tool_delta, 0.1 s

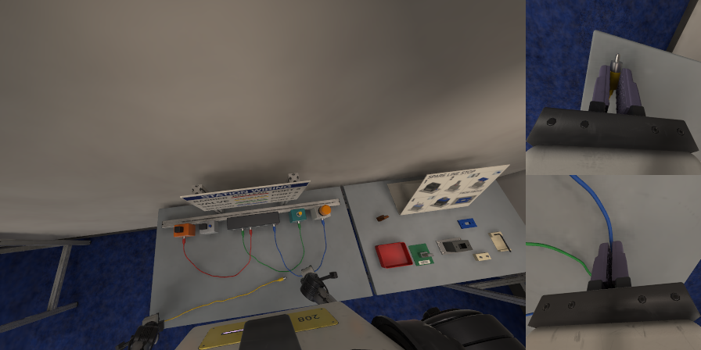R 238 983 -144, 24 96 12, 45 0 -89, 3. L -495 992 -344, -32 94 -7, -22 0 98, 13. Base. Camera 1033, 0 93 36, 100 0 0

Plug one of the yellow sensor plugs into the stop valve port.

R500500500500500500497 L500500500500500500487 B500500500
